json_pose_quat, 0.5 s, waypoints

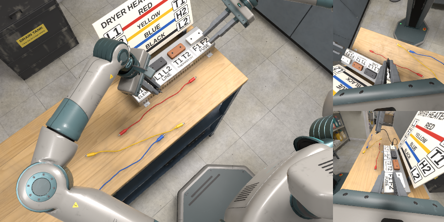R 596 -314 113, 15 83 -53, 98 -18 0, 28. L 553 0 175, -22 -31 -92, -49 85 -17, 11. Base. Camera 248 229 1008, 25 -23 -94, -68 -73 0
{"right": {"position": [0.596, -0.314, 0.113], "rotation": [0.311, -0.672, -0.559, -0.372], "gripper": 0.028}, "left": {"position": [0.553, 0.000, 0.175], "rotation": [0.146, 0.238, -0.952, 0.128], "gripper": 0.011}, "base": [0.000, 0.000, 0.000]}

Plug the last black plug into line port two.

{"left": {"position": [0.582, -0.025, 0.228], "rotation": [-0.035, 0.129, -0.986, 0.103], "gripper": 0.000}}
